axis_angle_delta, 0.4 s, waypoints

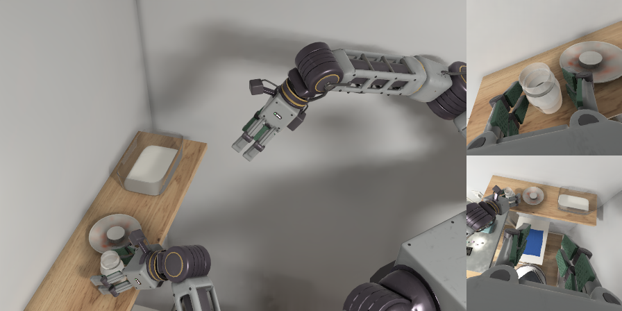R 457 296 290, 34 44 -84, 66 -74 -12, 60. L 479 640 36, 66 53 -53, 62 -79 -1, 74. Camera -307 763 1054, 65 -36 -67, -49 -87 0

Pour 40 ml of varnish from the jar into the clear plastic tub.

right position: 0.0 0.0 0.0; rotation: -0.82 0.57 0.03 0.5
left position: -0.9 -0.8 0.8
